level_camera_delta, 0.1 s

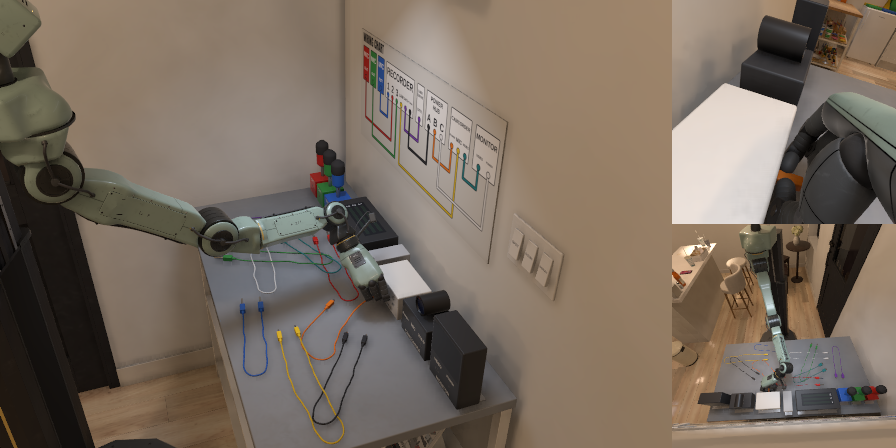R 116 1065 1364, 38 92 6, 27 -5 -96, 0, tips 21 41 128, 24 67 131, 8 55 75, -13 52 68. Base. Camera 1894, -1 52 85, 100 1 0

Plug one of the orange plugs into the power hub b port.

R502500502500500500499t504512495i502488493m500500500r500500500 B500500500
